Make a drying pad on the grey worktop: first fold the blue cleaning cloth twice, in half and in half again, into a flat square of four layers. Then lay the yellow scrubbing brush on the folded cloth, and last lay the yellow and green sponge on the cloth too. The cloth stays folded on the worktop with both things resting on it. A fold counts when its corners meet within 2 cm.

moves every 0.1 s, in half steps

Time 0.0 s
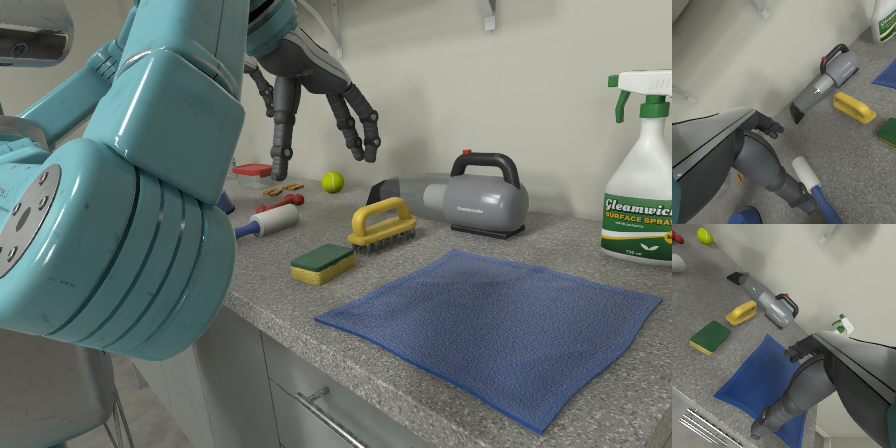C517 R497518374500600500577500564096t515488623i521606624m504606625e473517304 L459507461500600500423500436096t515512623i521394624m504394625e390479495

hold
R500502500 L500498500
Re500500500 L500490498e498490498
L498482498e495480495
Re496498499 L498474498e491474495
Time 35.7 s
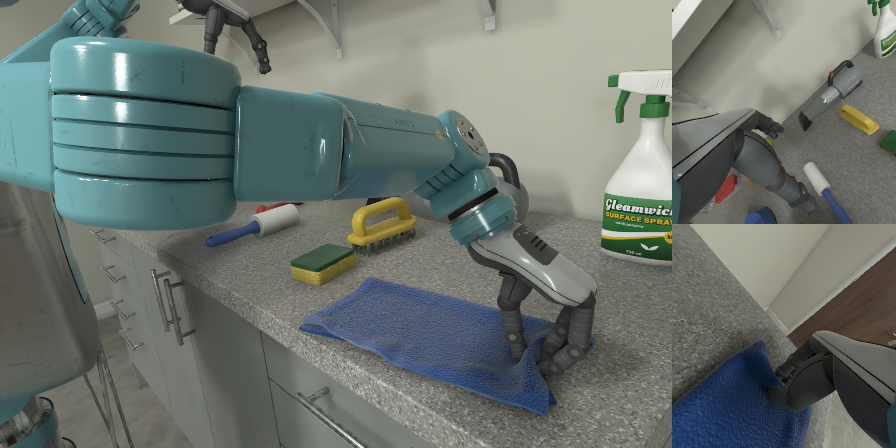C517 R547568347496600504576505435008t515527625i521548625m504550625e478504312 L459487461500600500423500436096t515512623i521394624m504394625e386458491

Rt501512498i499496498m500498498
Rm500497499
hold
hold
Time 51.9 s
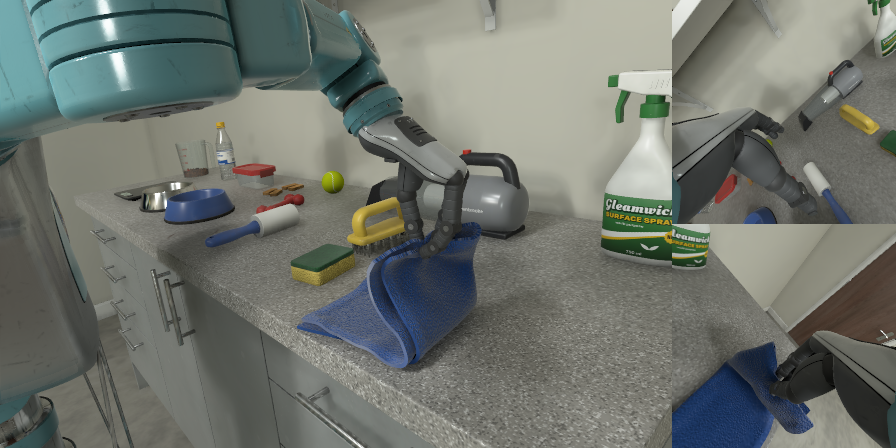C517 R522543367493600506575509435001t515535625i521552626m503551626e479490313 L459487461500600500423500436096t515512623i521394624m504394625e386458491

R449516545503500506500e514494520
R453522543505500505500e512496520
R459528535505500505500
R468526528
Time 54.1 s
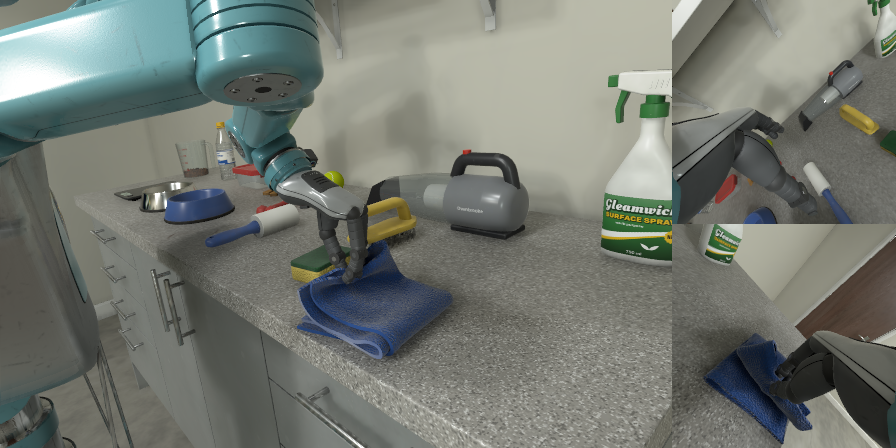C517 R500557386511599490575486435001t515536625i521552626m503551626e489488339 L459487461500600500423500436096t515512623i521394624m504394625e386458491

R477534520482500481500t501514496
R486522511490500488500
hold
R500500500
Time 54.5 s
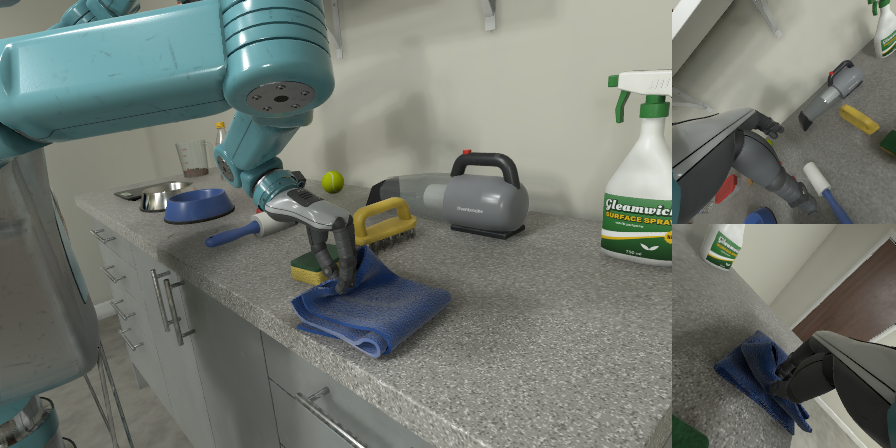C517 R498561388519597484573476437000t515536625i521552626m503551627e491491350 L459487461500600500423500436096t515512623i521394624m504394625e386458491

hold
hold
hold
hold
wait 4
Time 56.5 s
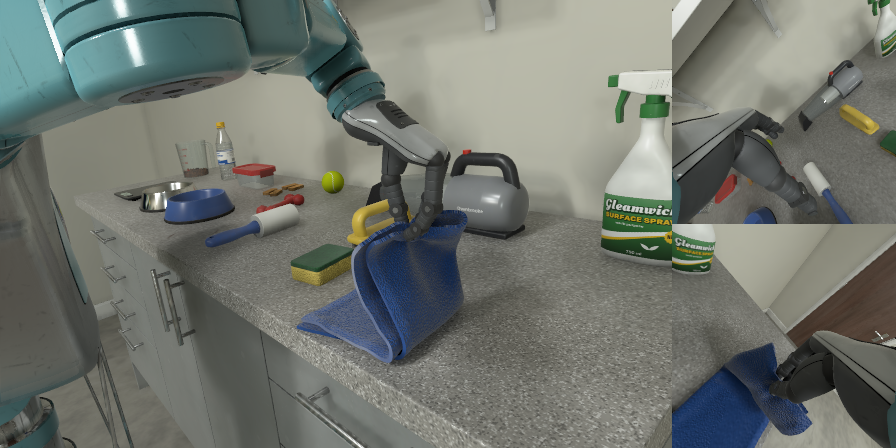C517 R522538368495600504576507435000t515535625i521552626m503550627e479487314 L459487461500600500423500436096t515512623i521394624m504394625e386458491

R553516452
R549526457
R542528462
R531524470
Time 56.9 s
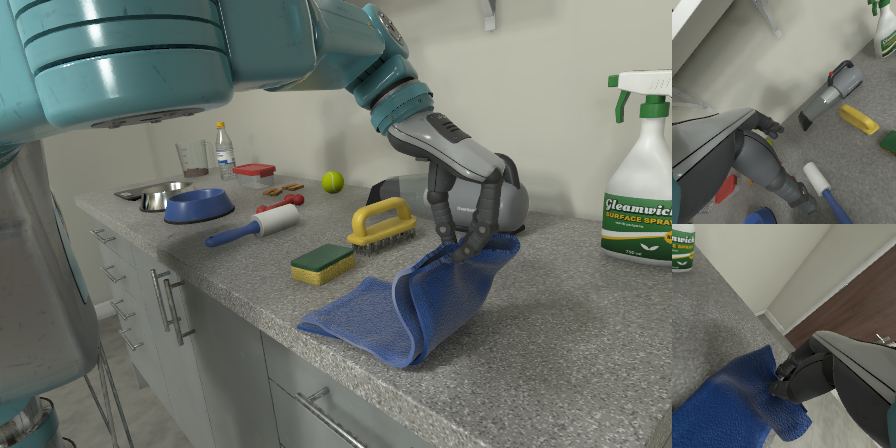C517 R532543359495600503576506435000t515535625i521552626m503550627e478491311 L459487461500600500423500436096t515512623i521394624m504394625e386458491

R502508498502500500500
R470492525502500502500
R453488543502500502500
R451492545503500504500
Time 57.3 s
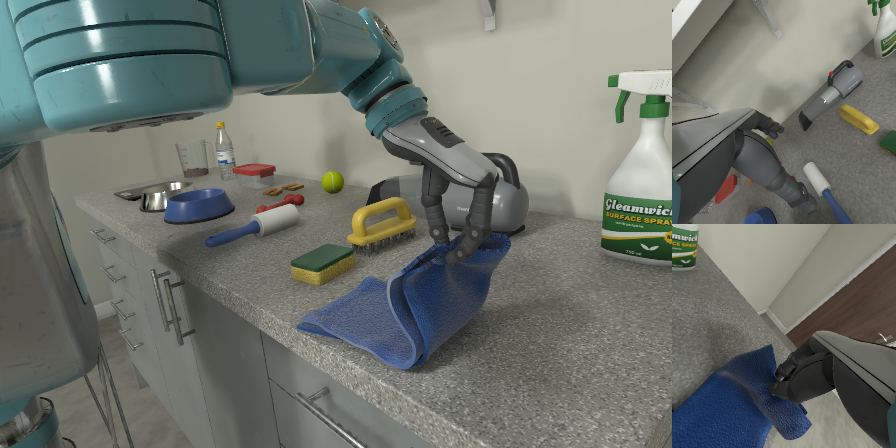C517 R528543362495600505576507435000t515535625i521552626m503550627e478490311 L459487461500600500423500436096t515512623i521394624m504394625e386458491

R451500545505500505500e507484517
R451506543
R451516543
R454526540500500502500
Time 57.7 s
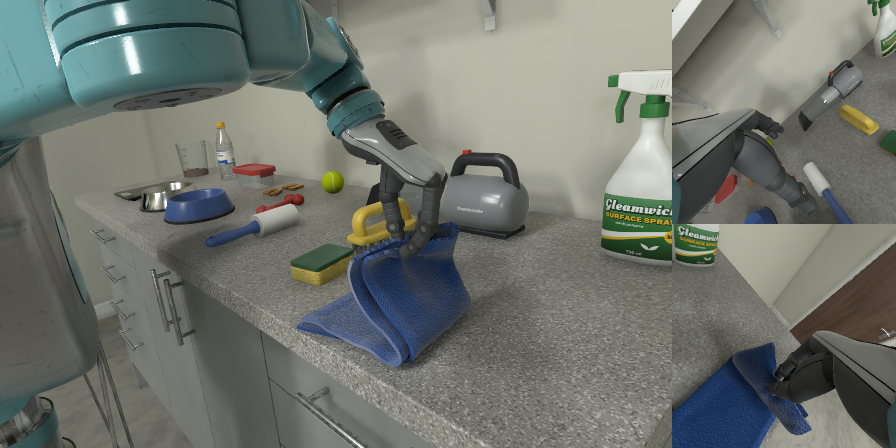C517 R518544372493600507576510435000t515535625i521551626m503550627e480488315 L459487461500600500423500436096t515512623i521394624m504394625e386458491

R461526535
R470524527
R482514515
hold
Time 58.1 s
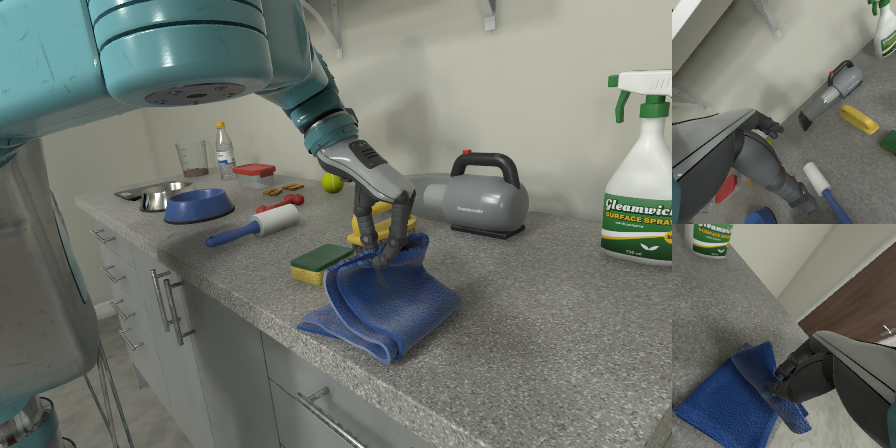C517 R511549377492599507576510435000t515535625i521551626m503550627e482488320 L459487461500600500423500436096t515512623i521394624m504394625e386458491

hold
hold
R500500500
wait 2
R488512510495500493500
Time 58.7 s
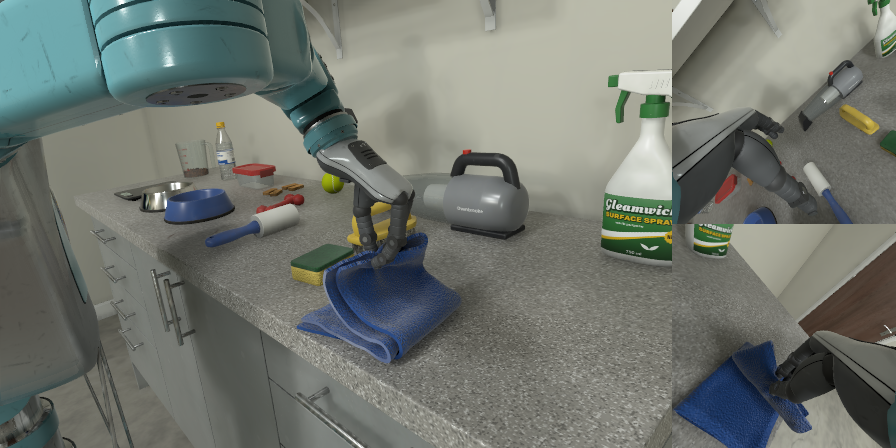C517 R511549377493600507575510435000t515535625i521551626m503550627e482488320 L459487461500600500423500436096t515512623i521394624m504394625e386458491

R477524520487500486500
R472530525483500483500
R474530525482500481500
R473532523484500480500
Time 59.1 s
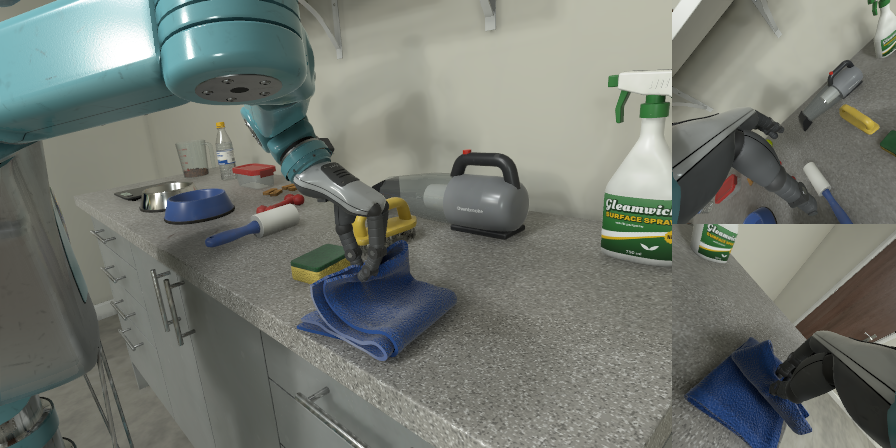C517 R506555382506600495576492435000t515536625i521552626m503550627e487488330 L459487461500600500423500436096t515512623i521394624m504394625e386458491

R473534523484500480500e521506576
R477532520485500482500e517508574
R483528517485500486500e512514567
R489516508e505510540
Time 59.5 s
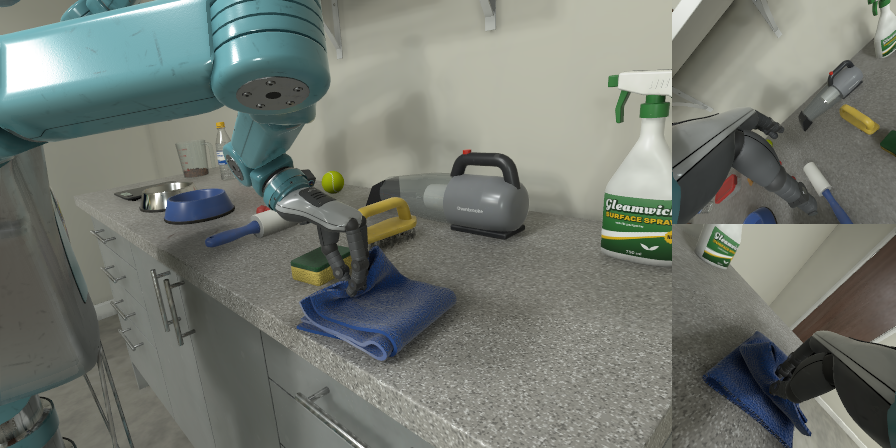C517 R502561386518597484574476437000t515536625i521552626m503550627e490490345 L459487461500600500423500436096t515512623i521394624m504394625e386458491

R496506503
R500500500500500500500
R500500500
hold
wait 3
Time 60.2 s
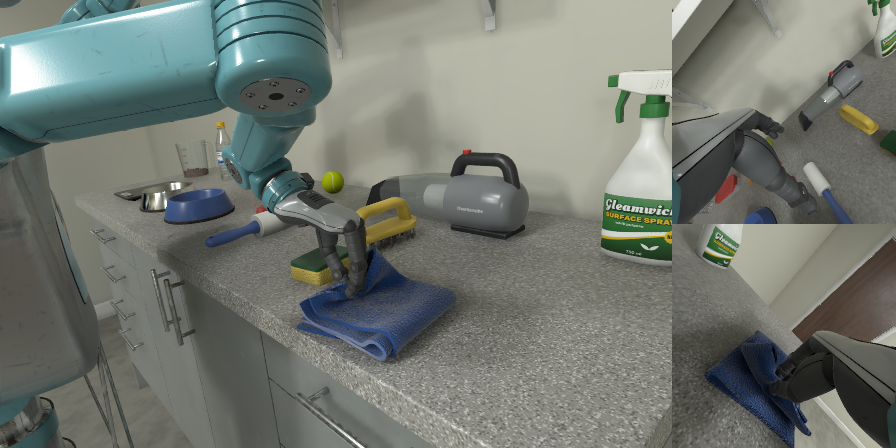C517 R502562386518597484574476437000t515536625i521552626m503550627e491490347 L459487461500600500423500436096t515512623i521394624m504394625e386458491

Rm501494497
Rt501506497i500498499m501502498
Rt500492500i500514501m501514500
Rt500481500i500523500m501523499
Rt500480500i500522499
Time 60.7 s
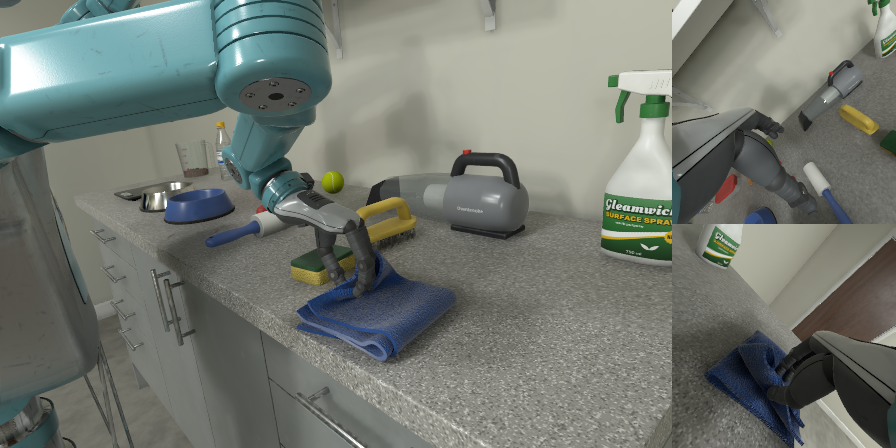C517 R502562386518597484574476437028t515525625i521568627m504568626e491490347 L459487461500600500423500436096t515512623i521394624m504394625e386458491

Rt500487499i500514498m500514499
Ri500506499
Rt500499500
hold
hold
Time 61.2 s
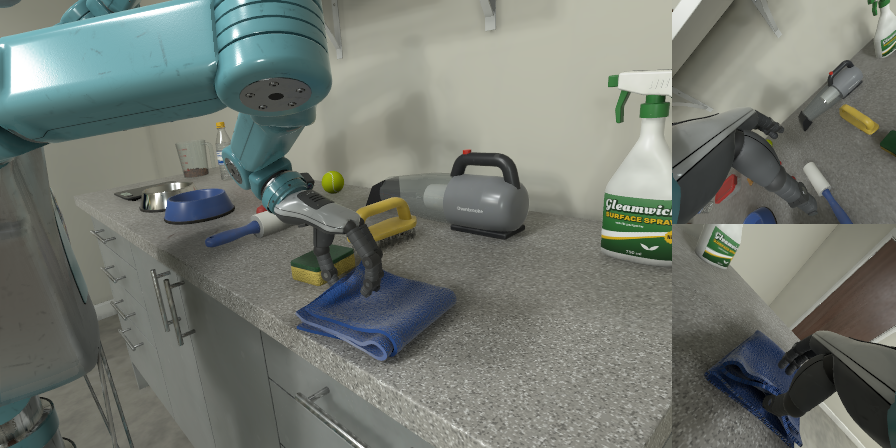C517 R502562386518597484574476437046t515516625i521577625m504577625e491490347 L459487461500600500423500436096t515512623i521394624m504394625e386458491

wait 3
R498498502502500502500
R497498505505500503500
R495496505505500505500
R495496505505500505500
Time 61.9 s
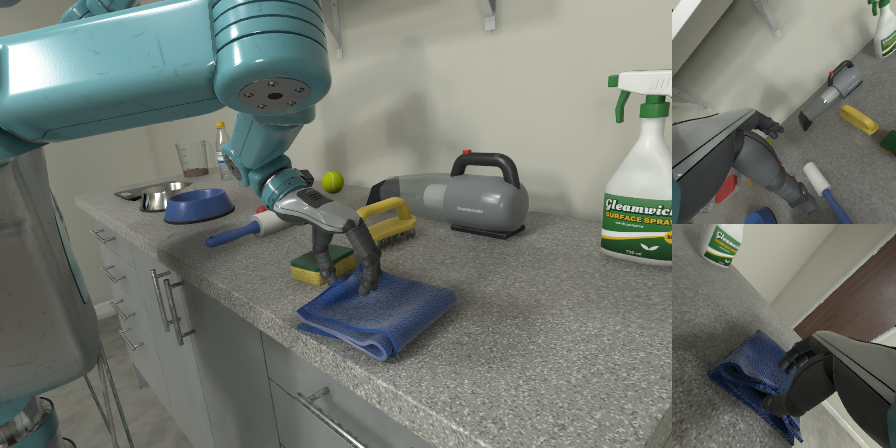C517 R501561386516598487574479436046t515516625i521577625m504577625e490490346 L459487461500600500423500436096t515512623i521394624m504394625e386458491

R495496505503500506500
R495498507503500506500
R495498507505500505500
R495496505505500503500
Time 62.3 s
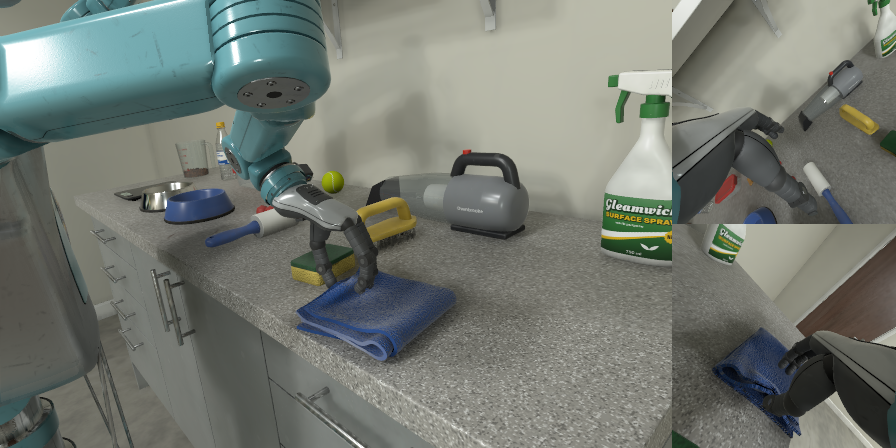C517 R500561388512599489575484436046t515516625i521577625m504577625e490490345 L459487461500600500423500436096t515512623i521394624m504394625e386458491

R495496505505500503500
R497498505505500505500
R498498502
hold
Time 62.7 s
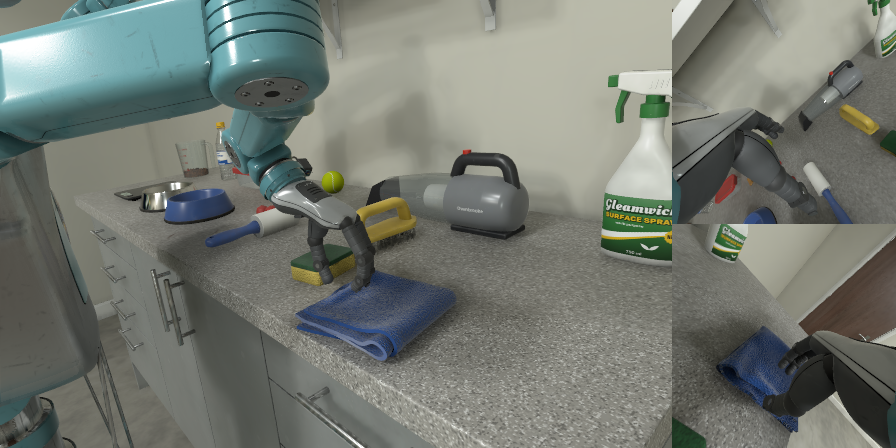C517 R499560389509599492575488435046t515516625i521577625m504577625e490489344 L459487461500600500423500436096t515512623i521394624m504394625e386458491

hold
hold
R496472503502500502500
R495442507503500506500
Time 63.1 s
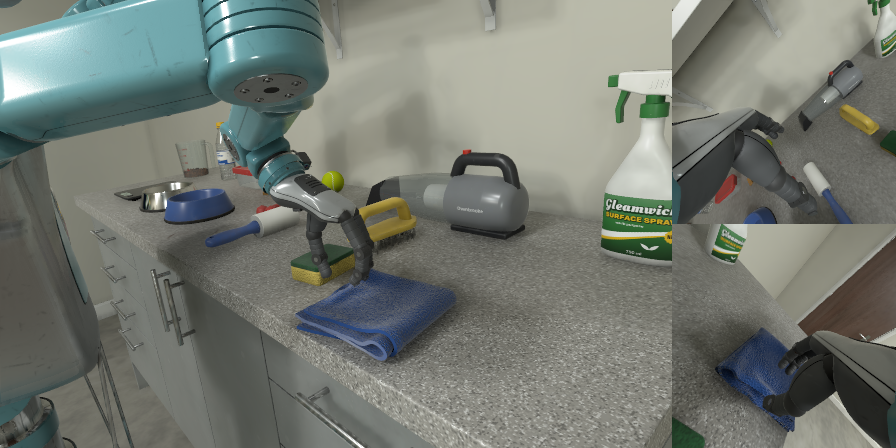C517 R498556389508599493575490435046t515516625i521577625m504577625e490489343 L459487461500600500423500436096t515512623i521394624m504394625e386458491

R496424515505500507500e492458491
R500426526505500507500e490444504
R513444553505504505500e493442542
R525466577503508504500e496454572
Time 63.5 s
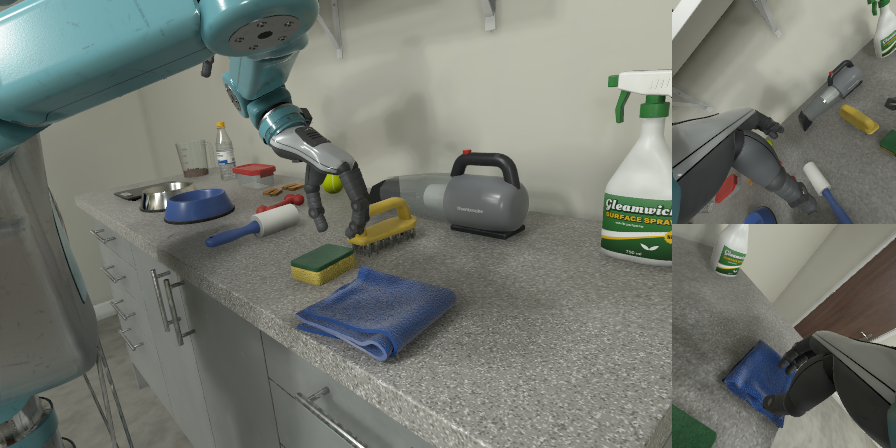C517 R499543397504600497574495433046t515516625i521577625m504577625e488478345 L459487461500600500423500436096t515512623i521394624m504394625e386458491

R534484594502508502500e497470588
R535496599502506502500
R536500601502506502500
R536502601502508502500
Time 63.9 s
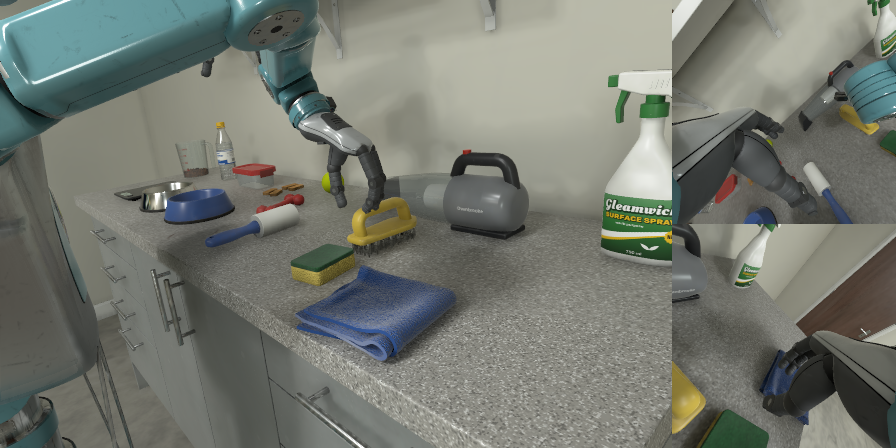C517 R507541418501600498571497429046t515516625i521577625m504577625e487475365 L459487461500600500423500436096t515512623i521394624m504394625e386458491

R538504601502508502500
R538504601504506499500
R538504601504506499500
R537504597502506500500
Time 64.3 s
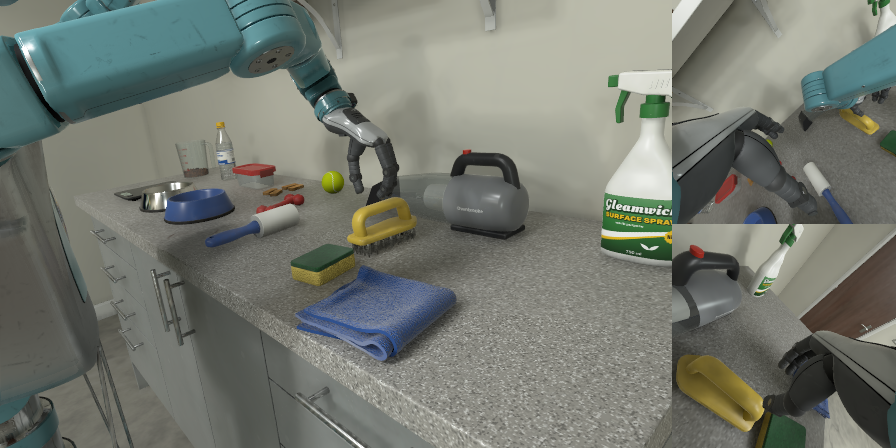C517 R514542440500600499567500426046t515516625i521577625m504577625e482480386 L459487461500600500423500436096t515512623i521394624m504394625e386458491

R530504578502506500500
R520502555502504500500
R511502529
hold
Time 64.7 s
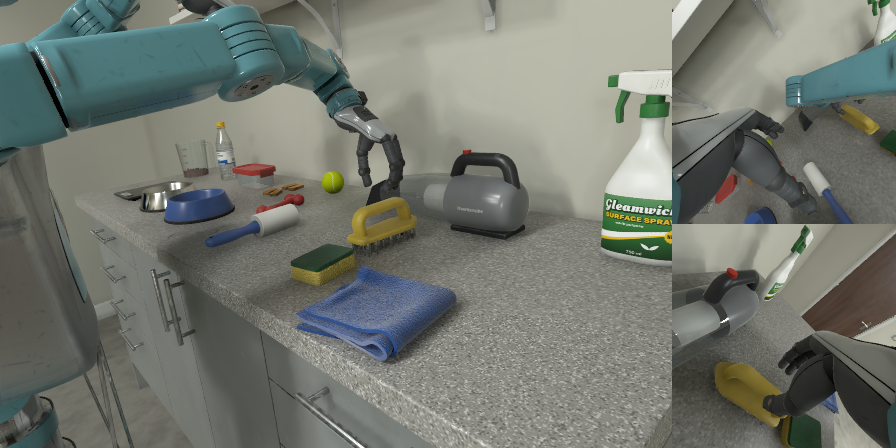C517 R517542450499600500565500424046t515516625i521577625m504577625e473487402 L459487461500600500423500436096t515512623i521394624m504394625e386458491

hold
hold
hold
R500514502
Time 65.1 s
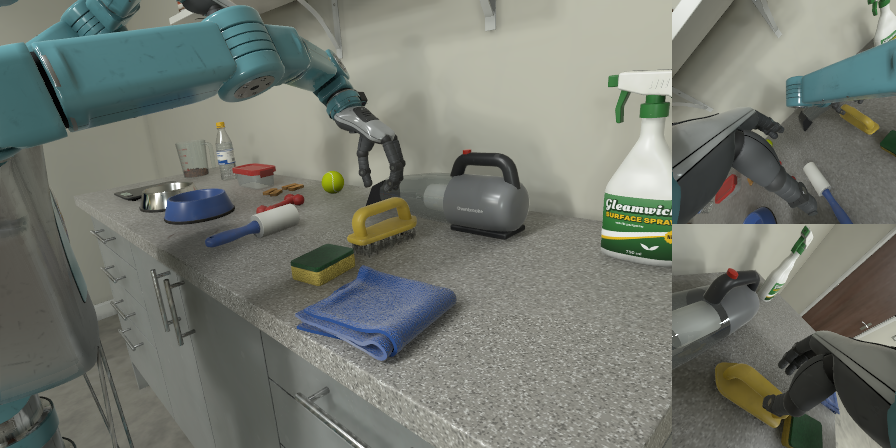C517 R518542450500600500565500424046t515516625i521577625m504577625e473487402 L459487461500600500423500436096t515512623i521394624m504394625e386458491

R502530502
R500538500500498500500
R500534500
R500528500e498508502
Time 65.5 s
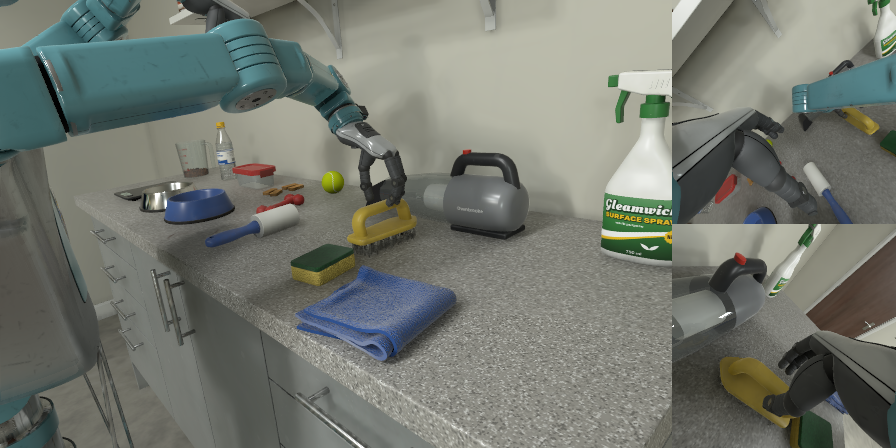C517 R518550450500600500566500425046t515516625i521577625m504577625e473491402 L459487461500600500423500436096t515512623i521394624m504394625e386458491

R500524500
R500514500
R500506500
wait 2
Rt500506500i500495500m500495500
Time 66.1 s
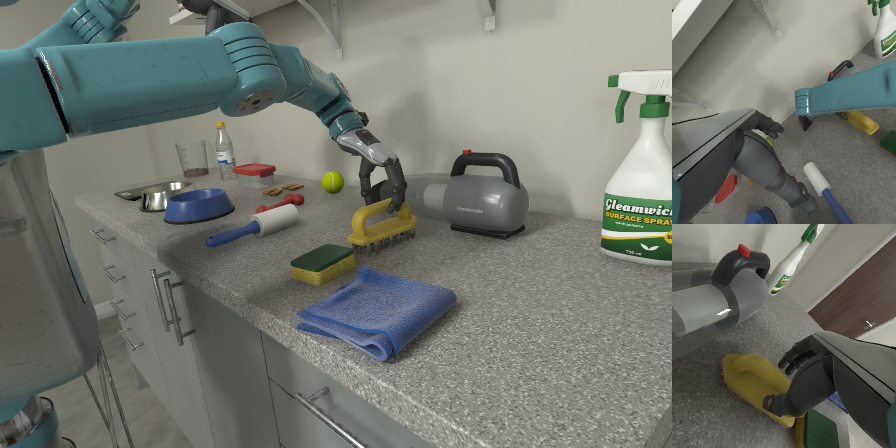C517 R518552450500600500566500425046t515516625i521577625m504577625e473492403 L459487461500600500423500436096t515512623i521394624m504394625e386458491

hold
Rt500506500i500495500m500495500
Rt500505500i500496500m500495500
Rt500504500i500496500m500495500
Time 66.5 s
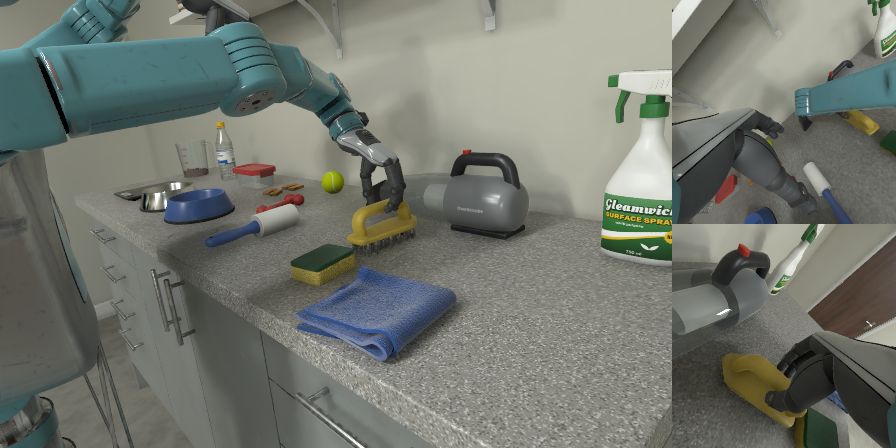C517 R518552450500600500566500425033t515523625i521571625m504571625e473492403 L459487461500600500423500436096t515512623i521394624m504394625e386458491

Rt500504500i500496500m500495500
Rt500505500i500496500m500495500
Rt500505500i500496500m500495500
Rt500505500i500496500m500495500
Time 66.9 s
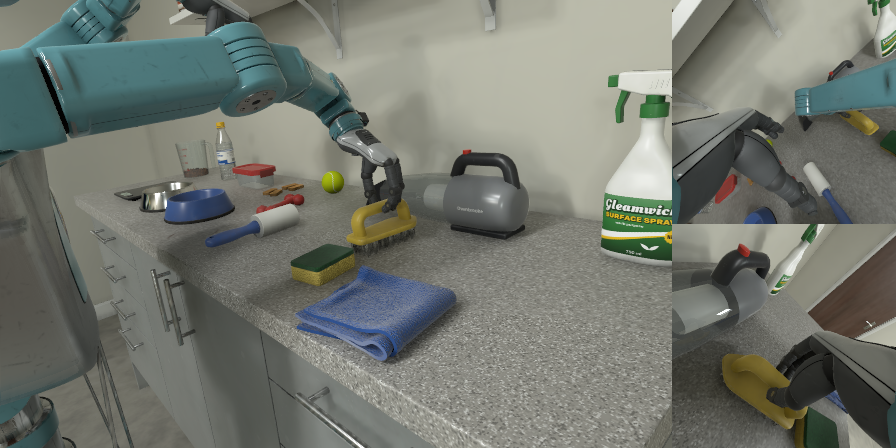C517 R518552450500600500566500425024t516527625i521567625m504566626e473492403 L459487461500600500423500436096t515512623i521394624m504394625e386458491

Rt500501499i500499500m500499499
Rt500509498i500496499m500497499
Rt501516495i500492498m500495498
Rt501521493i499489496m501493497
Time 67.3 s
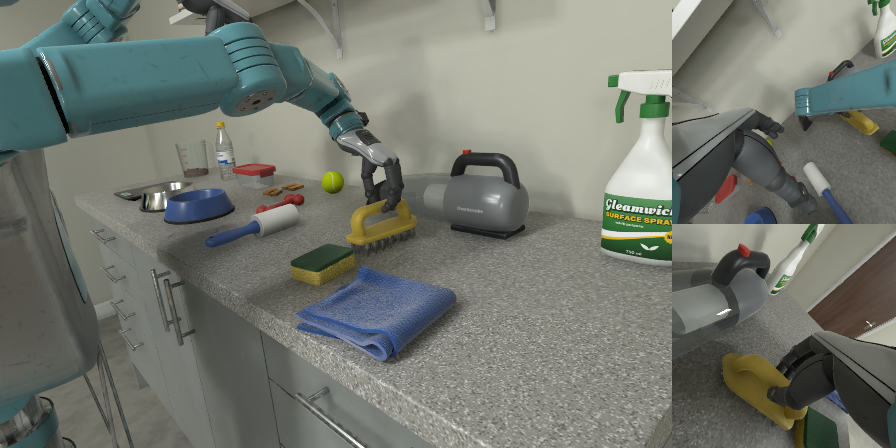C517 R518552450500600500566500425021t516529624i521566625m504565626e473492403 L459487461500600500423500436096t515512623i521394624m504394625e386458491

hold
R500484500i499488496m501492497
R500454500t501519494
R500432490500498500500
